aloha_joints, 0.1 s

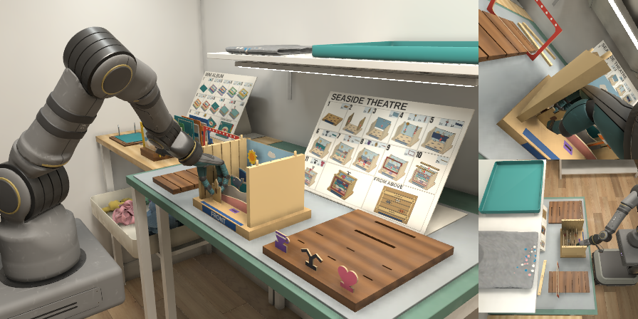R joints 55 35 77 129 -108 42 97, 491 78 62, 15 -5 -99, 99 -3 15, 10, tips 11 27 104, 18 49 105, 3 49 106. Torso joints 475. Base. Camera -33 -779 445, 55 78 -29, 81 -58 -2
[0.967, 0.616, 1.348, 2.253, -1.885, 0.728, 1.695, 0.12, 0.011, 0.027, 0.104, 0.018, 0.049, 0.105, 0.003, 0.049, 0.106, 0.475, 0.000, 0.000, 0.000]

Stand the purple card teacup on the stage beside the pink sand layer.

[1.003, 0.586, 1.391, 2.245, -1.822, 0.713, 1.648, 0.21, 0.013, 0.022, 0.104, 0.018, 0.056, 0.105, 0.003, 0.056, 0.105, 0.475, 0.000, 0.000, 0.000]
